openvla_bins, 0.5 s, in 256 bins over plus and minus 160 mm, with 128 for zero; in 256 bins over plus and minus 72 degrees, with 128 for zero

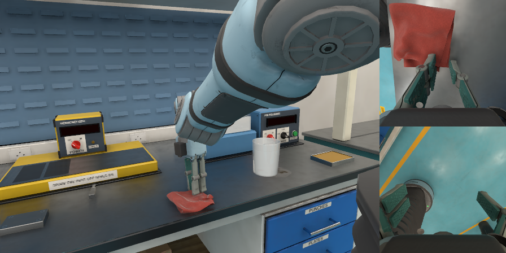R 840 56 432, 4 98 21, 93 4 -37, 120. L 15 172 709, 10 99 12, -59 -4 81, 26. Camera 339, -4 -98 -21

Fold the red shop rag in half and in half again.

128 128 128 128 128 128 255 130 129 124 126 128 126 21
